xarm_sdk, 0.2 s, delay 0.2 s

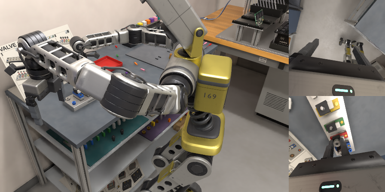R 557 -77 95, 0 0 -100, -85 53 0, 21. L 385 383 317, 0 0 -100, 0 -100 0, 110. Base. Camera -65 878 805, 24 -77 -59, -95 -30 1
right.set_servo_cartesian([556.6, -77.4, 95.4, -180.0, 0.0, -122.2])
right.set_gripper_position(162)
left.set_servo_cartesian([384.9, 382.9, 317.0, -180.0, 0.0, 0.1])
left.set_gripper_position(850)
base.move(0.0, 0.0, 0.0)

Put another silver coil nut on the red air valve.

right.set_servo_cartesian([555.8, -77.4, 95.5, -180.0, 0.0, -121.9])
right.set_gripper_position(278)
left.set_servo_cartesian([384.6, 382.9, 317.0, -180.0, 0.0, 0.1])
